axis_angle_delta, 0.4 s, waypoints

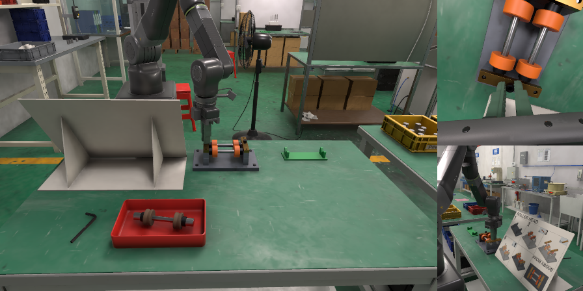R 492 226 89, 0 0 -100, 96 30 0, 12. Base. Camera 1335 141 504, -88 13 -46, 14 99 2

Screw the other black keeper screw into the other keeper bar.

position: 0.0 0.1 0.0; rotation: 0.00 0.00 -1.00 47.8; gripper: 0.0
base: 0.0 0.0 0.0
